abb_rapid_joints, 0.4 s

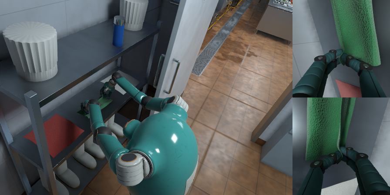R joints 46 30 5 65 30 -83 -13, 625 -388 827, 40 7 -91, 90 16 41, 0, tips 0 -7 146, 12 3 148, -12 3 147. L joints 74 -14 -29 27 11 -45 25, 638 -177 826, 60 -29 -74, -67 32 -67, 0, tips 0 8 145, 12 -3 148, -12 -1 147. Torso joints 484. Camera -134 662 1950, 27 -72 -64, -86 -48 18
T_ROB_R: MoveAbsJ [45.6,30.1,5.4,64.6,29.8,-82.6,-13.1], vmax, fine, tool0;
T_ROB_R: g_MoveTo 0.0;
T_ROB_R: Set_thumb [0.0,-7.4,145.6];
T_ROB_R: Set_index [11.5,2.6,147.6];
T_ROB_R: Set_middle [-11.5,2.8,146.9];
T_ROB_L: MoveAbsJ [73.7,-14.0,-29.5,27.2,11.2,-45.1,25.3], vmax, fine, tool0;
T_ROB_L: g_MoveTo 0.0;
T_ROB_L: Set_thumb [0.0,7.7,145.4];
T_ROB_L: Set_index [11.5,-3.1,147.9];
T_ROB_L: Set_middle [-11.5,-1.0,147.1];
Set_torso [484.3];

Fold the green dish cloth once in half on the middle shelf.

T_ROB_R: MoveAbsJ [46.9,29.9,5.1,61.8,28.9,-81.4,-12.8], vmax, fine, tool0;
T_ROB_R: Set_thumb [0.0,17.6,131.2];
T_ROB_R: Set_index [11.5,-18.6,135.9];
T_ROB_R: Set_middle [-11.5,-17.3,136.3];
T_ROB_L: MoveAbsJ [71.1,-13.7,-31.5,28.6,5.0,-41.1,32.0], vmax, fine, tool0;
T_ROB_L: Set_thumb [0.0,-17.1,130.9];
T_ROB_L: Set_index [11.5,18.5,135.9];
T_ROB_L: Set_middle [-11.5,19.1,135.6];
